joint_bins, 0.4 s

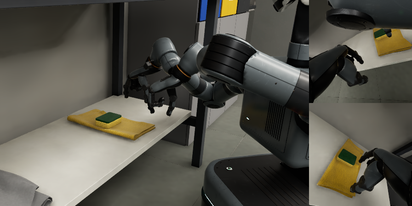R joints -11 53 22 144 31 -116 68, 386 -446 141, -1 0 -100, 58 -81 0, 51, tips 17 1 124, 28 92 125, 6 44 75, -13 40 67. L joints 114 17 -83 114 69 -76 104, 357 -246 157, 0 0 -100, -91 40 0, 24, tips 17 -18 124, 26 -74 125, 6 -44 75, -13 -40 67. Torso joints 9. Camera 706 784 568, -29 -90 -33, -96 29 5

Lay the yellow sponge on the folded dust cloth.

done
